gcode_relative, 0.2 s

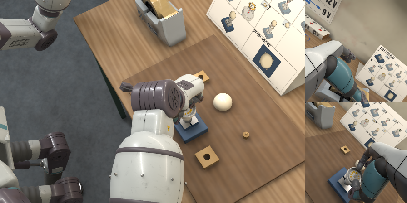R 626 -219 108, 0 0 -100, 88 47 0, 18, tips 24 31 133, 26 84 136, 9 55 81. L 680 257 223, 50 -77 -40, -81 -58 10, 119, tips 21 13 152, 30 -130 154, 6 -130 154. Camera 460 -693 957, 9 53 -84, 92 -37 -14

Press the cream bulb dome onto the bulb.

T1 G91 G1 X0.0 Y0.0 Z0.0 A0.0 B0.0 C0.0 S23.5
T1 M100 (thumb) -0.1 -3.3 -0.1
T1 M100 (index) -1.0 4.8 0.1
T1 M100 (middle) 0.0 -0.5 6.1
